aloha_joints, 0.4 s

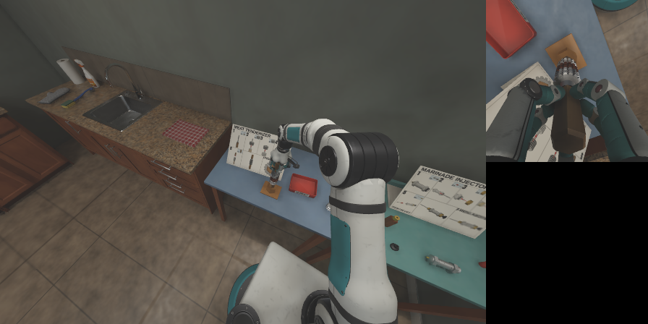R joints -35 42 88 0 50 -69, 551 352 262, -1 0 -100, -24 97 0, 24, tips 0 -18 145, 18 -5 145, 13 16 146, -14 16 146, -18 -6 146. Torso joints 903. Base. Camera 7 230 982, 52 33 -79, 54 -84 0
[-0.619, 0.736, 1.531, 0.006, 0.876, -1.202, 0.15, 0.000, -0.018, 0.145, 0.018, -0.005, 0.145, 0.013, 0.016, 0.146, -0.014, 0.016, 0.146, -0.018, -0.006, 0.146, 0.903, 0.000, 0.000, 0.000]

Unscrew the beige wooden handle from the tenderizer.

[-0.620, 0.732, 1.532, -0.002, 0.879, -2.046, 0.15, 0.000, 0.012, 0.123, -0.022, 0.007, 0.109, -0.016, -0.019, 0.107, 0.017, -0.017, 0.107, 0.021, 0.008, 0.110, 0.903, 0.000, 0.000, 0.000]
